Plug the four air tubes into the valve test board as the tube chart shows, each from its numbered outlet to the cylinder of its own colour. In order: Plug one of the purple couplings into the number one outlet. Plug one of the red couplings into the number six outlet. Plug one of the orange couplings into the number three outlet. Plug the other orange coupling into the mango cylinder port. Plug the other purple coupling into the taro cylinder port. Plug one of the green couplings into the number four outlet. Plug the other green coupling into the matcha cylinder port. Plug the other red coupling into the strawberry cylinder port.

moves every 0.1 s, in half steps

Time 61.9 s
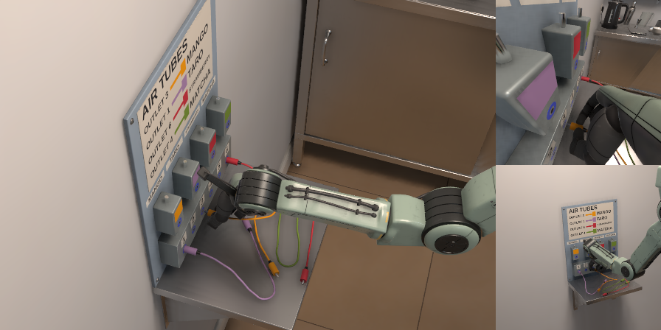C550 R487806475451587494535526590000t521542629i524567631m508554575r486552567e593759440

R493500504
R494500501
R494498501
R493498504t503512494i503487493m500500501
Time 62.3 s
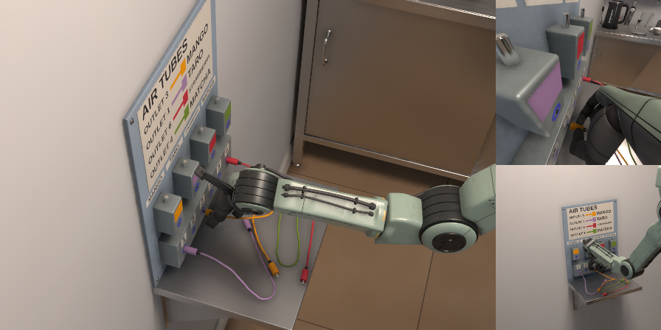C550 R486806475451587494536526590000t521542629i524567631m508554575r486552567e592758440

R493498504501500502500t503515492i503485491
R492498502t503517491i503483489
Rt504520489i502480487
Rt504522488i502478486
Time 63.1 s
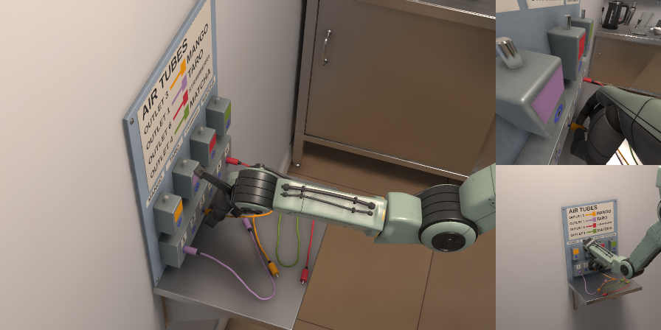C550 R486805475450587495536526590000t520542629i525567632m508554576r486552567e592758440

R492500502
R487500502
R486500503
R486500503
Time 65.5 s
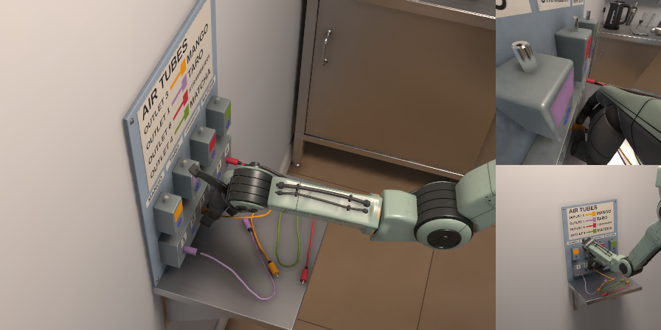C550 R484805476451587494535526590002t519540628i524570632m508554576r486552567e590756441

R523478493501486502500t502492500i499511498m500499506r500498505
R529478490503468505500t503492502m500498509r500496508
R530482489505450506500t503496500i500505499m500498509r500497508
R529488486505444506500t502500500i500501500m500500507r500499506
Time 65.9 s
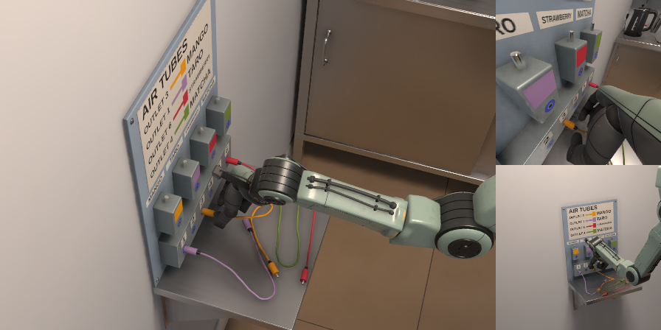C550 R490800473451585482507524597014t522532629i524580630m508552586r486549575e601764441

R528490484505442506500r500500505
R529494481504442507500m500501503
R529496481504442509500
R528498480504442509500
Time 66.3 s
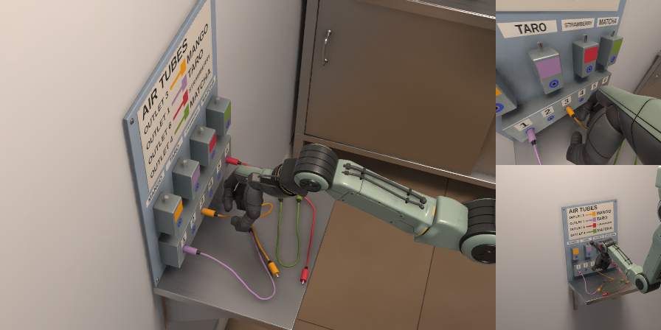C550 R497799468458584466464519591013t522534629i523579630m508553589r486549579e614770442

R528500480504442507500
R526504480504442507500
R522506482504442507500
R524510481504442507500
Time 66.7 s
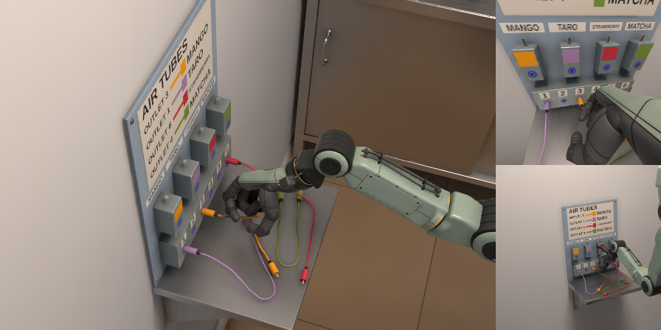C550 R502799464470584454431514571013t522534629i523579630m508553589r486549579e621773445

R524512481504442507500
R523516484504442507500
R522518487504442507500
R522520487505442506500
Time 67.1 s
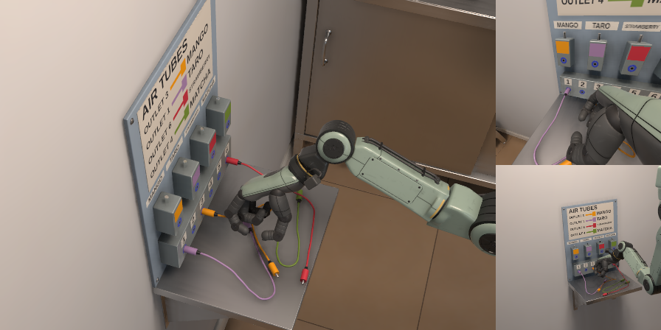C550 R509803459490585448405506530013t522534629i523579630m508553589r486549579e622772448

R522524489505442506500
R520528490503442505500
R519528493503444505500
R513524496504450504500
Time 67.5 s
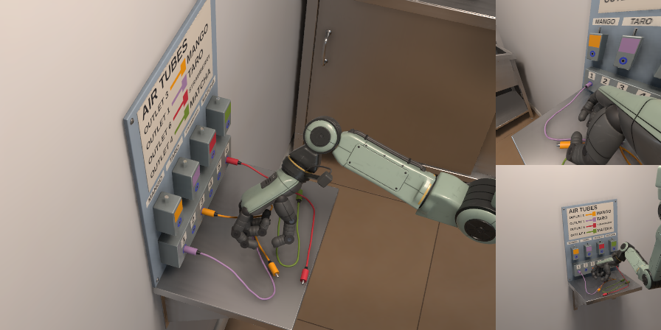C550 R513808457505586450400502492013t522534629i523579630m508553589r486549579e616769453

R509522496504460503500
R505520497501474502500
R504518498501486502500
R502512499
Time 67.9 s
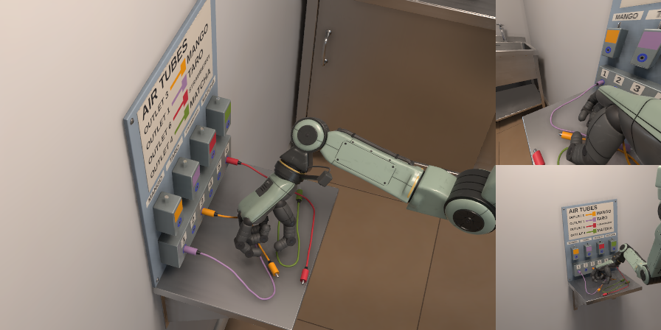C550 R515813457514587454405500470013t522534629i523579630m508553589r486549579e611766456

R500508500
hold
hold
hold
R503506492500502500500
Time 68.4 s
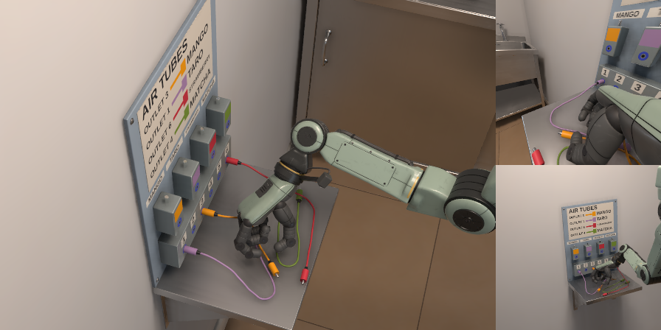C550 R515814457514588454405500470013t522534629i523579630m508553589r486549579e611766456

R506514486500504500500
R507522483500506500500
R505524487500506500500
R505524491
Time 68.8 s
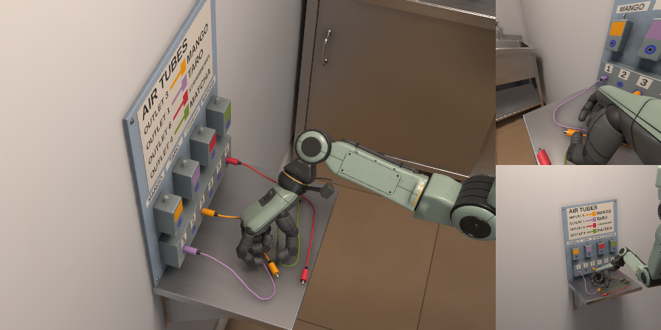C550 R516818454513587453404500473013t522534629i523579630m508553589r486549579e614768454

R503522496500502500500
R502520499
R500516500
R500510500
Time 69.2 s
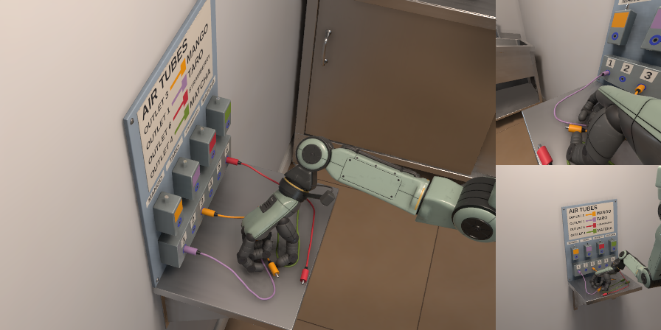C550 R517822453512587453403500475013t523533629i523579630m508553589r486549579e614768454

hold
R499506498
hold
hold
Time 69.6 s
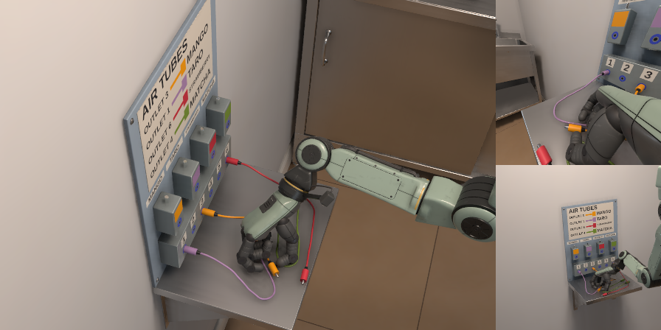C550 R516823453512588453403500475014t523533628i523579630m508553589r486549579e614768454

hold
Rt499503500i500497500
R501506497t499505500i500495500
hold
Ri501495500
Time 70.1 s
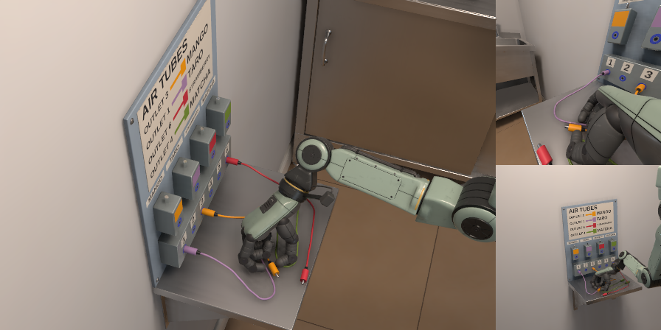C550 R517823453512588453403500475009t523536628i523576630m508553589r486549579e614768454

R499506498t499497501i501495500
Ri501495500
Ri500495500
Ri500495500
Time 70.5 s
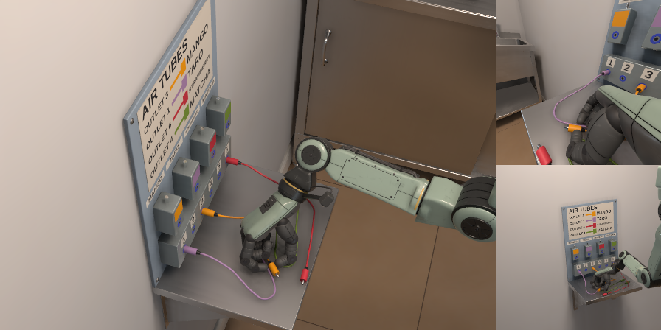C550 R516823453512588453403500475006t524536628i525570631m508553589r486549579e614768454

Ri500495500
Ri501495500
Ri501495500
Ri501495499
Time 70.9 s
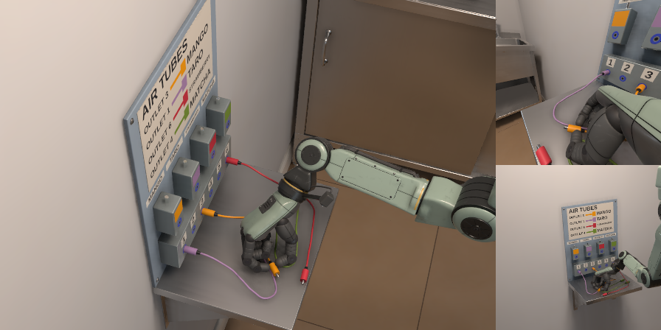C550 R516823453512588453403500475004t524535628i525565632m508553589r486549579e614768454

Ri501494498
Rt499502500i501496497
Rt499505499i501494496m500500497r500500497
Rt499509498i501491494m500499496
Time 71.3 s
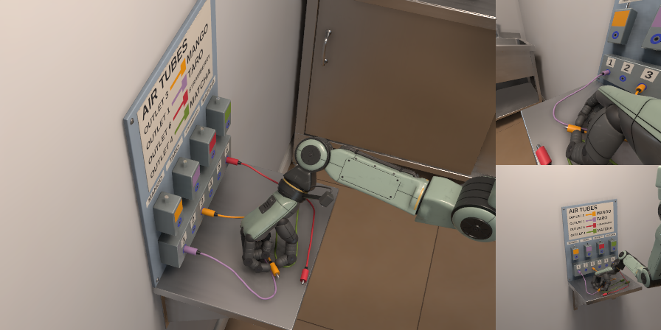C550 R516823453512588453403500475004t524535628i525564632m508553589r486549579e614768454

Ri502490494r500500496
Rt499508497i502489494m500500496r500500497
Rt499509496i502488493m500500496r500500497
Rm500500496r500500497
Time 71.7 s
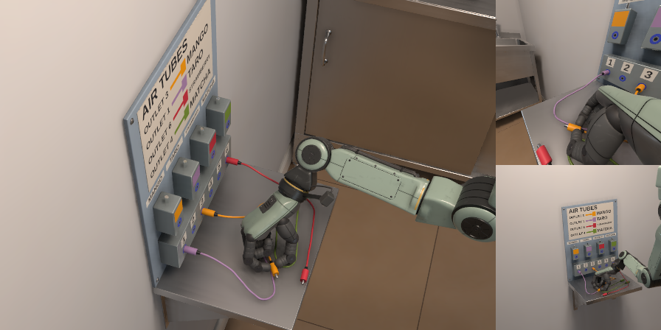C550 R516823453512588453403500475001t524538628i525564632m508552584r486549575e614768454

Rm500500496r500501497
Rm500500496r500501497
Rm500500496r500501497
hold
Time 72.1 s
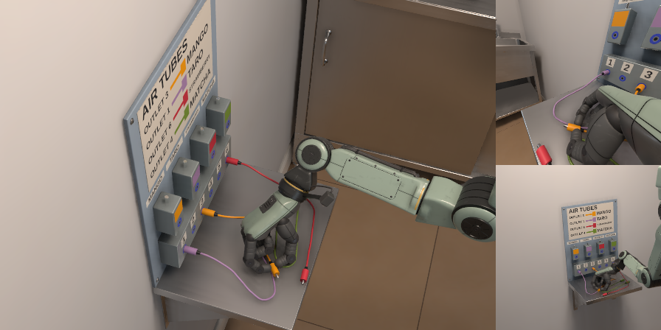C550 R516823453512588453403500475001t524538628i528564632m508552578r486550570e614768454

Rm500501498r500501497
hold
R501502497
R501496497
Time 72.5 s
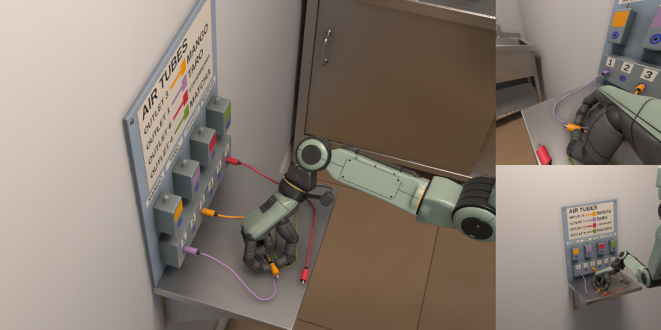C550 R516823453512588453403500475002t524538628i528564632m508553576r486551568e614768454

R502488499
R503474501t499509496i500488492m500501499r500501500
R504466503500508500500
R504464504502518499500
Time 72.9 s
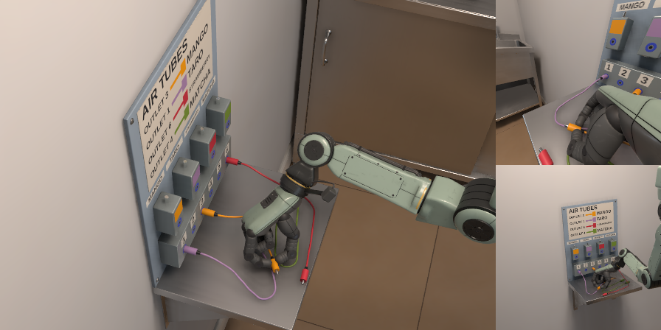C550 R517818454511588453403500477002t523538629i525563632m508554576r486551567e616769453

R506470504503522501500
R505478502501518502500
R503486501500512500500
R501494502500506500500
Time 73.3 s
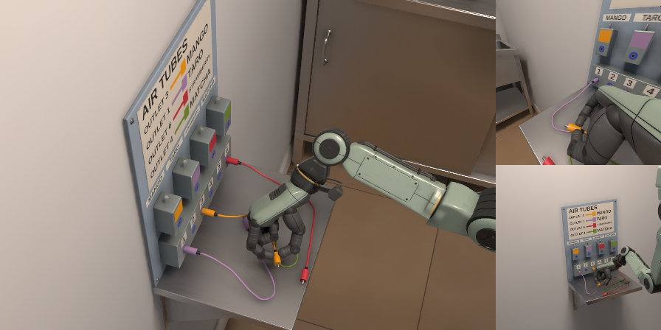C550 R518813454504588453400500490002t523538629i525563632m508554575r486552567e621772450

R500498500500502500500
hold
hold
R500480500500502500500t500512495i503486492m500500501
